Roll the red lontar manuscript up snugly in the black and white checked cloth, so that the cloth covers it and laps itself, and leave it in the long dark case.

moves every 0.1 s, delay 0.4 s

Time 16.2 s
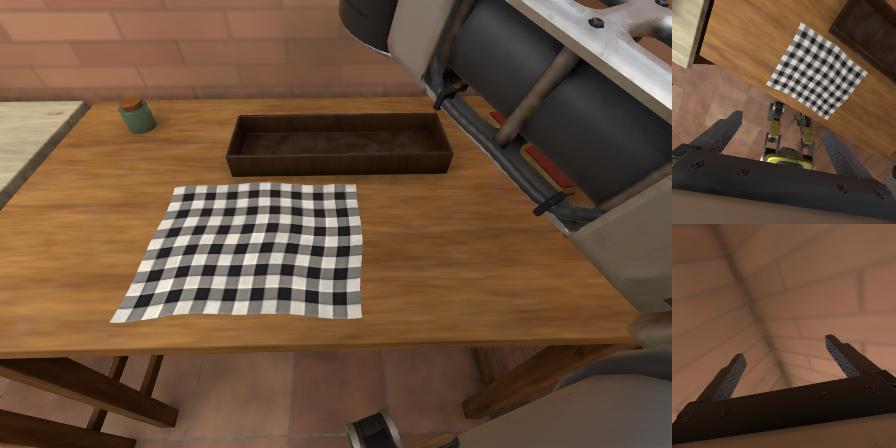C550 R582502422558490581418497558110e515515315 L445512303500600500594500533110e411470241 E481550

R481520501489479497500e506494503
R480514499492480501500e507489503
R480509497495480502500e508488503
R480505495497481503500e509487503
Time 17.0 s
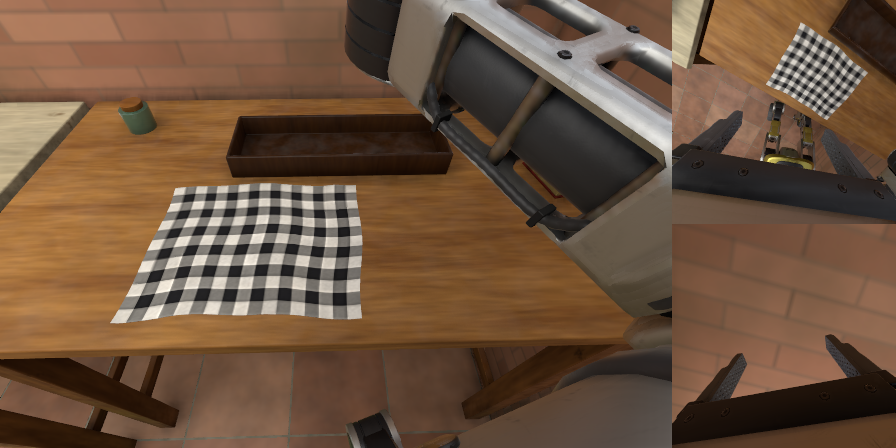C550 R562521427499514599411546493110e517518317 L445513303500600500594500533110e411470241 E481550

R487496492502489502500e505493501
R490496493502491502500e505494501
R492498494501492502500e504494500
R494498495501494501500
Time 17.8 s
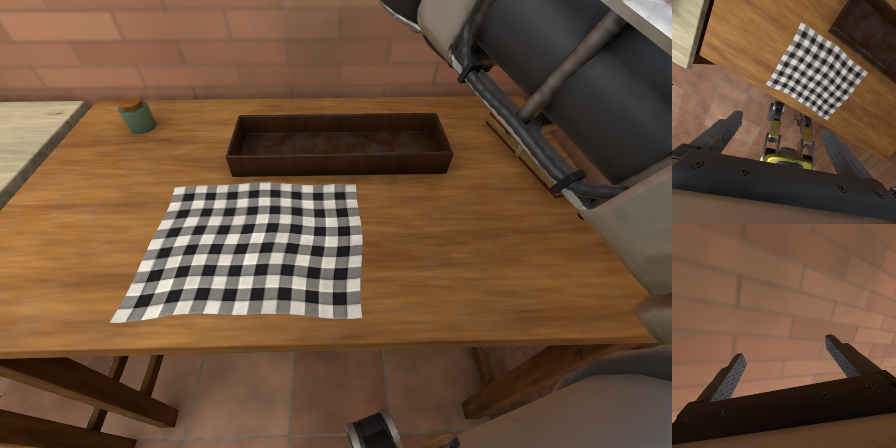C550 R549520420460511591418540459110e522510318 L445512303500600500594500533110e411470241 E481550

hold
hold
hold
hold
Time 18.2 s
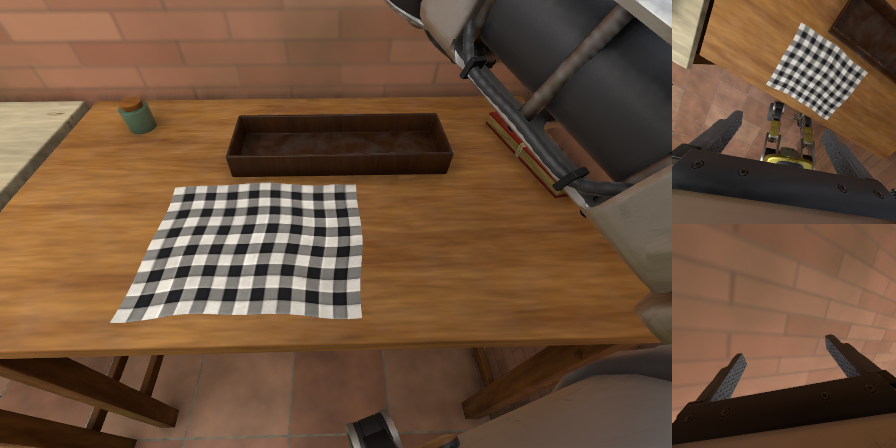C550 R548519419457511590419540457110e522510318 L445512303500600500594500533110e411470241 E481550

R501499500501500500500
R503495501502500498500
R507490501503500496500
R509485501505499494500e505503503
R511481501507499491500e507505505
R512478501508500489500e508503505
R513474500509499487500e510502505
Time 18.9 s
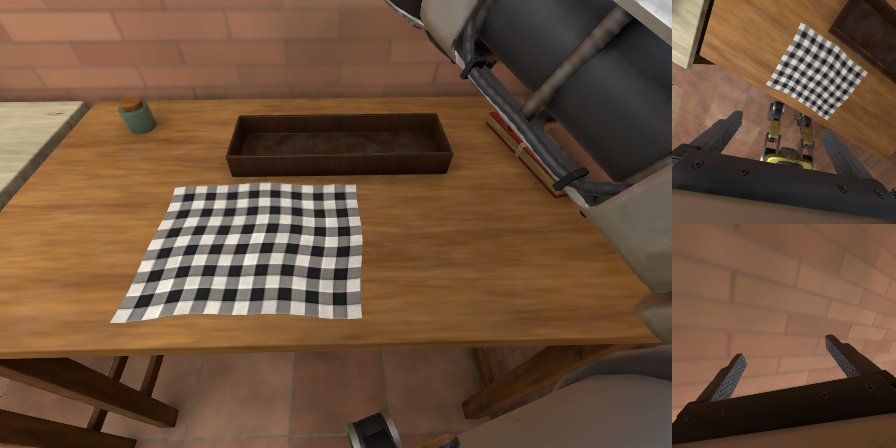C550 R549518419457510590420542457110e522510318 L445512303500600500594500533110e411470241 E481550

R512471499510499484500e511504506
R512469499511498482500e512506506
R509468498512498480500e513507507
R507470497512497477500e515506507
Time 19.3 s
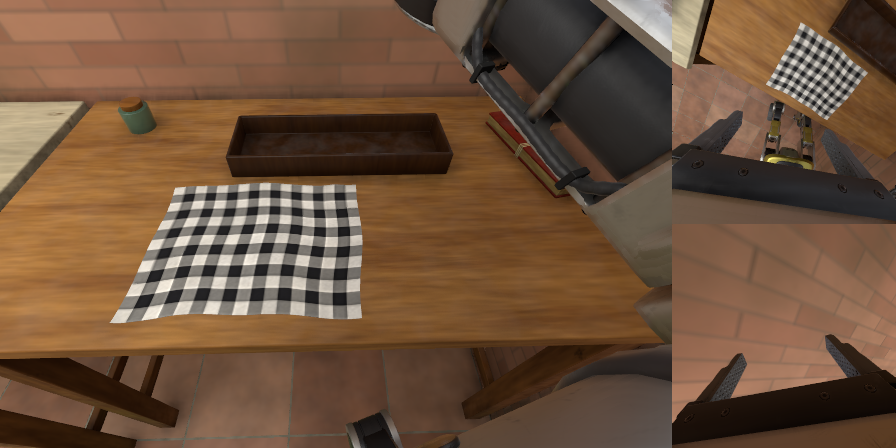C550 R553512419458507590425553460110e525511319 L445512303500600500594500533110e411470241 E481550

R503472496511496475500e517506507
R500475496511495473500e517507506
R495480496510495471500e518508507
R491486496509494469500e517508506
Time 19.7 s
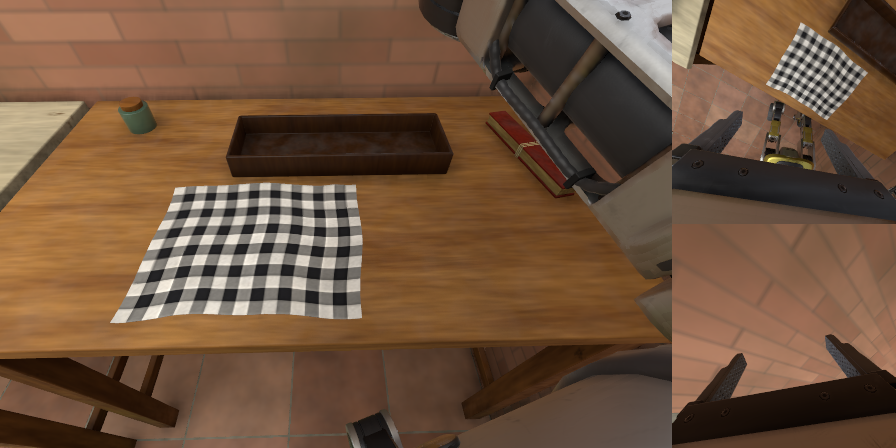C550 R558497419457504590445578471110e530513322 L445512303500600500594500533110e411470241 E481550

R488495497507492468500e518509505
R486503498505491467500e520509505
R485513500502491467500e519510504
R485522501500490467500e520510504
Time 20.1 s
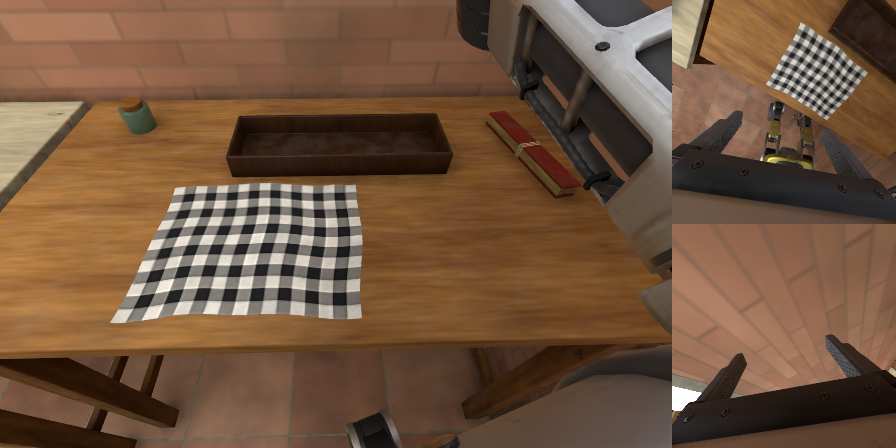C550 R558486417453508588483597482110e538516325 L445512303500600500594500533110e411470241 E481550

R488531501498489466500e519510503
R492540501495488467500e520511501
R495546500493488468500e520511501
R500552499491488470500e518510501
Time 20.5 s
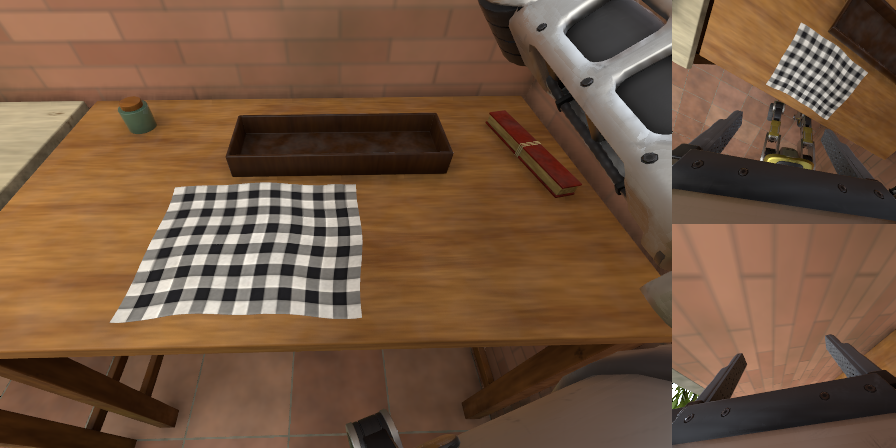C550 R552487416451526583534594491110e546520327 L445512303500600500594500533110e411470241 E481550

R506556497489488471500e518510500
R512559494487488473500e520509500
R517560491485489475500e518508500
R522558489484490478500e517507499
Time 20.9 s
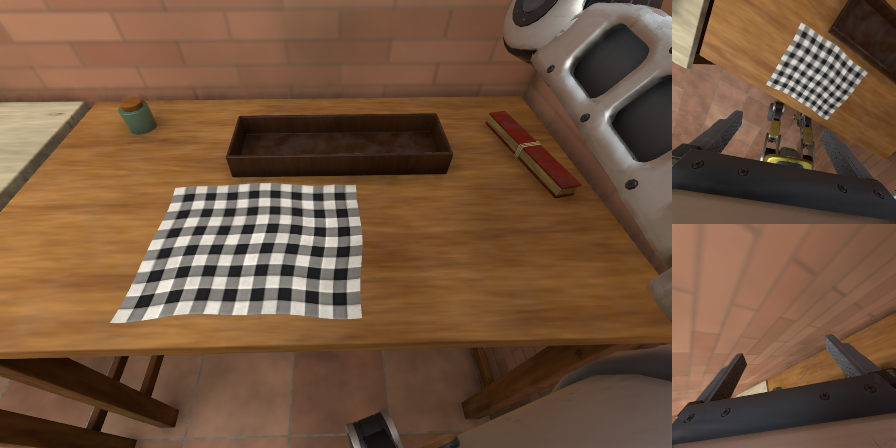C550 R548504417458555572576565496110e554524328 L445513303500600500594500533110e411470241 E481550

R525555486484490480500e516507499
R528553484484491482500e513510498
R529548483484493484500e513507498
R530543482484494486500e512505497
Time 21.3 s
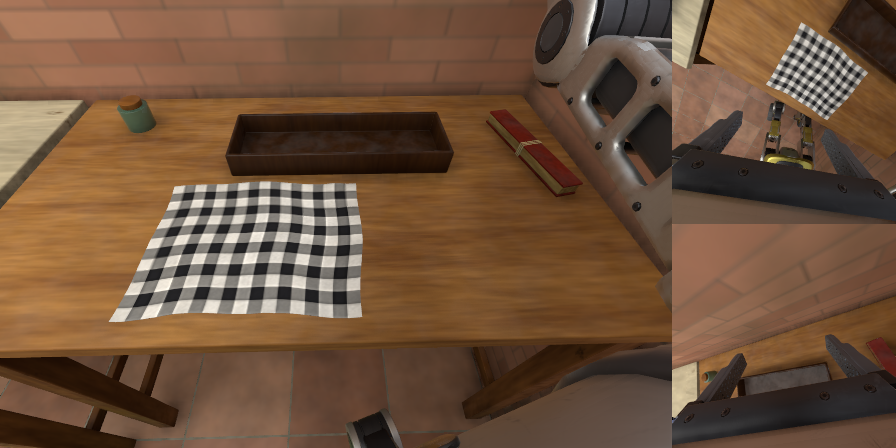C550 R553529414475581553596528502110e562528328 L445512303500600500594500533110e412470241 E481550

R529538481485495488500e512505497
R527531481487496491500e510506498
R524525483488497492500e509503497
R521521485490498493500e507503498
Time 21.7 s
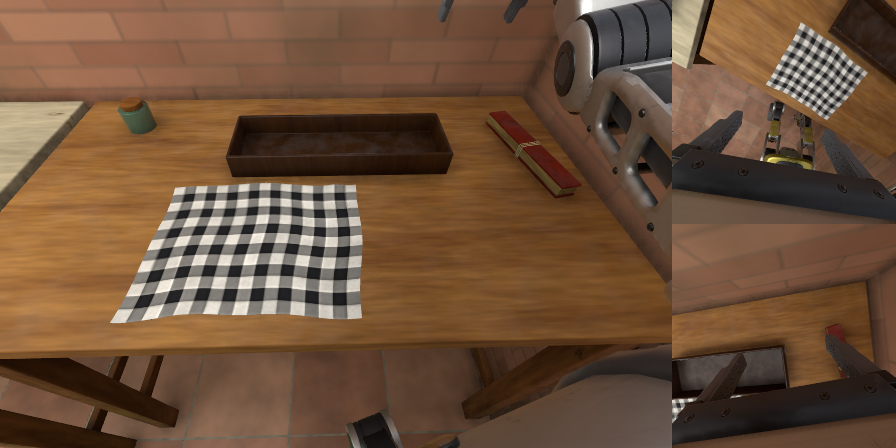C550 R565552408494595530599502512110e568533327 L445512303500600500594500533110e411470241 E481550

R517516488492498495500e504504498
R512511490494499497500e504502499
R509508493496500498500
R504503498
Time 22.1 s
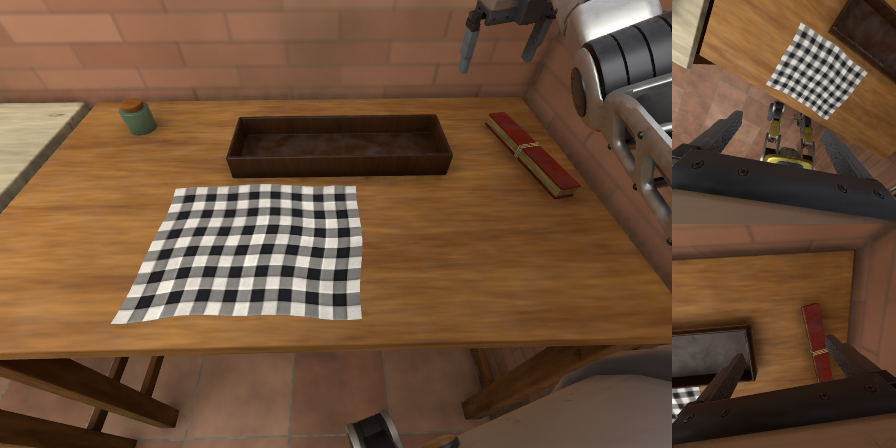C550 R575566401506599512598491518110e573535326 L445513303500600500594500533110e411471241 E481550

hold
hold
hold
hold
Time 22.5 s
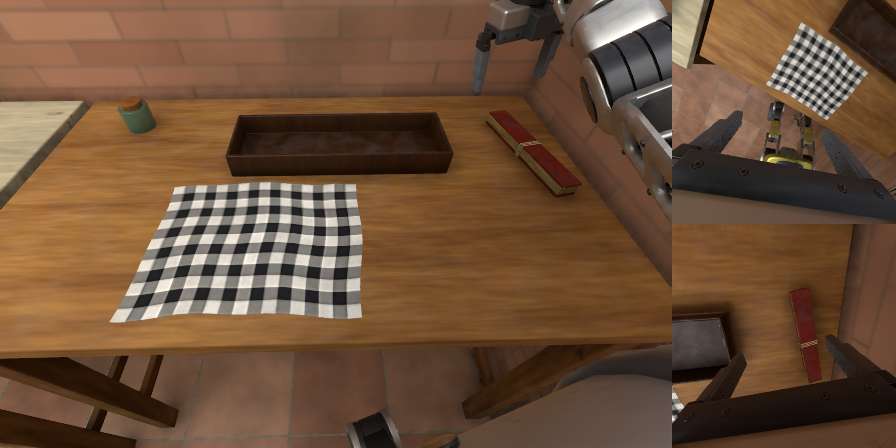C550 R582572396514599500597487522110e575536326 L445512303500600500594500533110e411470241 E481550

R502501498 L499505506500496500500
R505503497 L499512514500491500489
R510506495499500502500 L498523526500484500500
R512509493499499503495 L498531536500477500484
R514510492500500503500 L497537542500474500500e507513534
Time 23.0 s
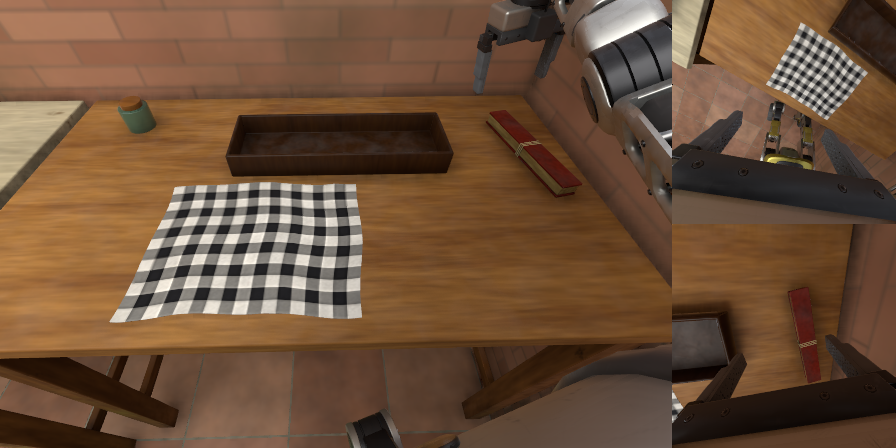C550 R583572396514599500597487522110e575536326 L445512303500600500594500533110e412470241 E481550

R515510491500500503500 L497539543501473500485
R515510491500500503500 L497542542501473500500e506522536
R514510491500500503496 L498543540501474500487e507527536
R513510492500500503500 L498544539501475500500e506531535
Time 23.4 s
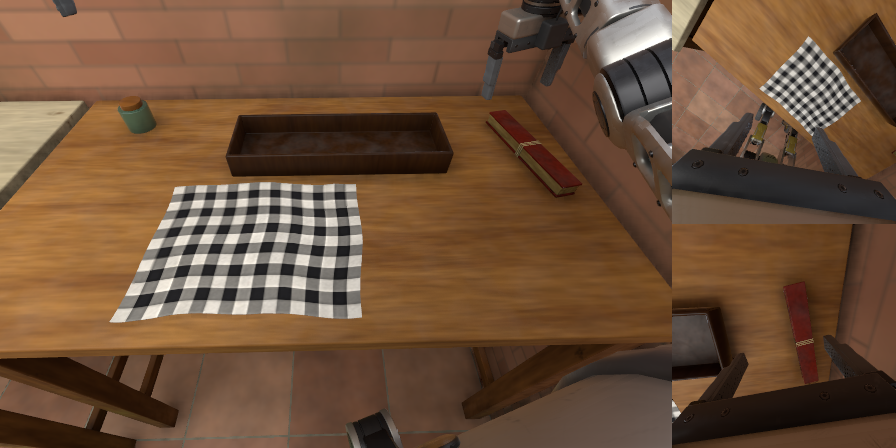C550 R587575393511599500597489523105e579539324 L444523316500600499582500558083e414472249 E481550

R513509492500500503500 L497545537501476500488e508532533
R512510493500500502500 L497546534501478500500
R510511494499500502496 L498546530500480500491
R508512496499500502500 L499545524500483500500
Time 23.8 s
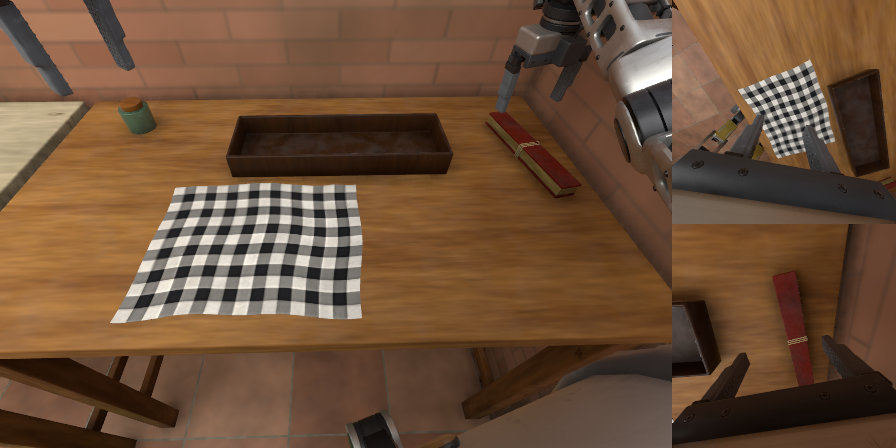C550 R593579389507600500597494522101e586544320 L442542334500600499553501585055e417482264 E481550

R507513496500500502500 L498545520501485500497e504535518
R505513496 L498545515501488500500e501534514
R504514498500500501500 L499545512501490500497
R503514499 L499543509501492500500
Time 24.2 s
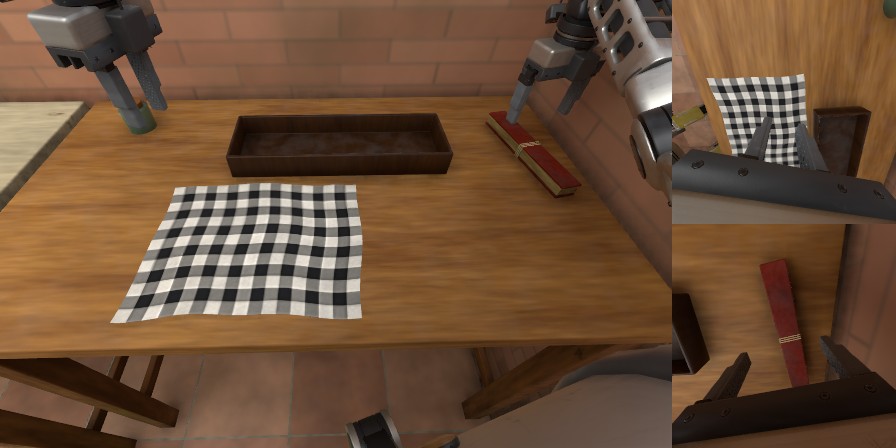C550 R598584387503600500597497522097e591547317 L441561347500600499524501597034e422496278 E481550

R503514498500500501500 L499540507500493500500
R502510499 L500529505500495500500
R501507499 L500518504501496500500
L500508502
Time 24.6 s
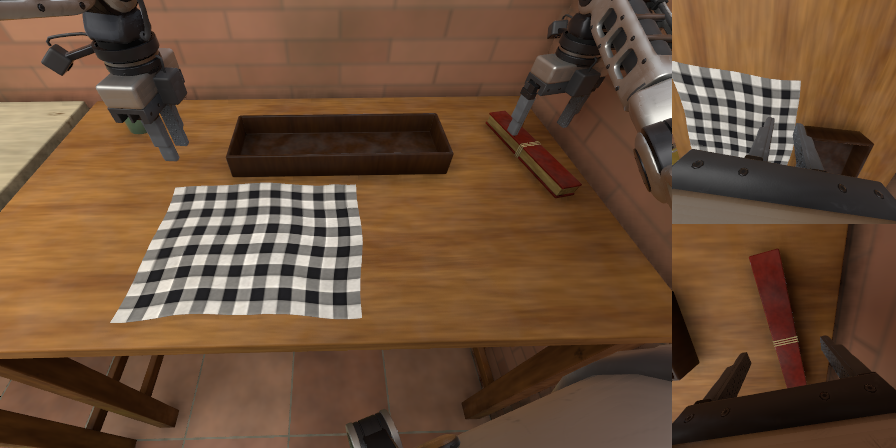C550 R600590385501600500597499522097e593550316 L441581354500600500506500600028e424510284 E481550

hold
L500500500
hold
hold
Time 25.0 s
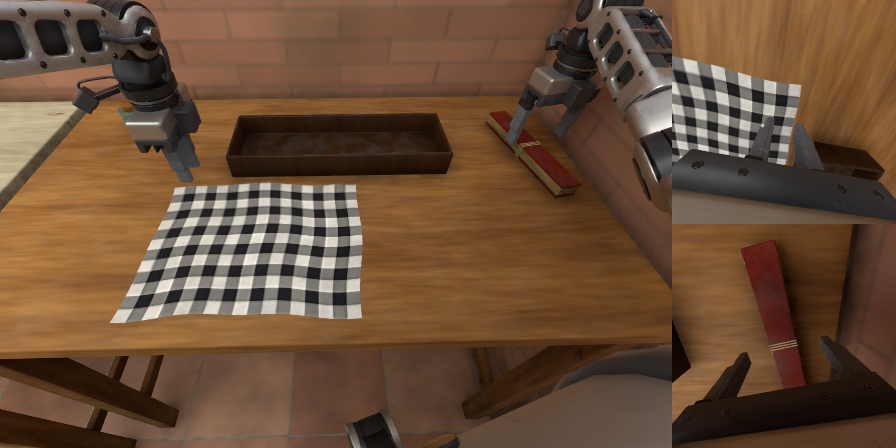C550 R601594385500600500597500523097e593552314 L441592356500600500499500600028e426518287 E481550

R500502500
R500505501
R500510501
R500513501
R500515501
R499513502
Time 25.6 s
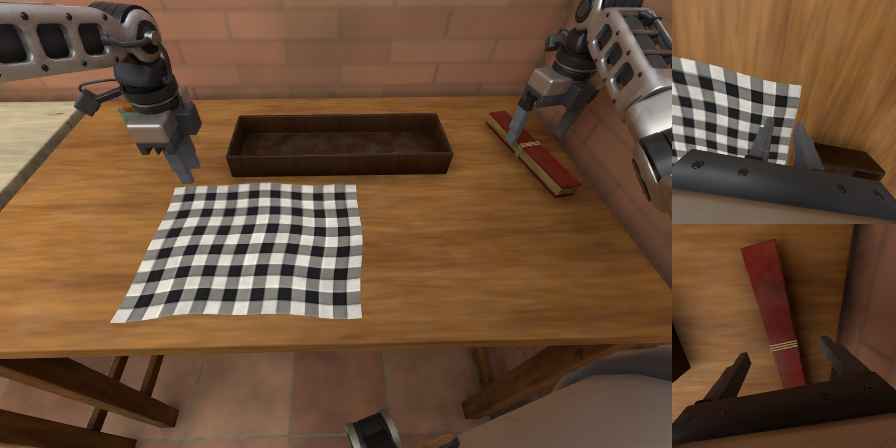C550 R601594385500600500597500522097e593552314 L441592356500600500499500600028e426519287 E481550

R499508501
hold
hold
R500499500500500500460
